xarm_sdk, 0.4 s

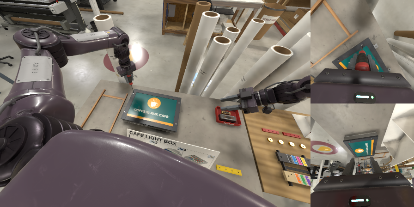R 517 -185 1175, -6 70 -71, -100 -8 1, 47. L 546 404 1095, 0 0 -100, 87 -49 0, 29. Base. Head 23 57. Camera 122 28 1625, 49 21 -84, 39 -92 0
right.set_servo_cartesian([517.3, -184.9, 1174.9, 179.5, 45.0, -85.8])
right.set_gripper_position(360)
left.set_servo_cartesian([546.4, 404.0, 1094.7, 179.9, 0.0, 60.4])
left.set_gripper_position(224)
base.move(0.0, 0.0, 0.0)
head.move(22.9, 57.3)

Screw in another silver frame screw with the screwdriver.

right.set_servo_cartesian([517.1, -185.0, 1175.4, 179.5, 45.0, -85.9])
left.set_servo_cartesian([546.8, 405.3, 1094.7, 180.0, 0.1, 108.6])
left.set_gripper_position(4)
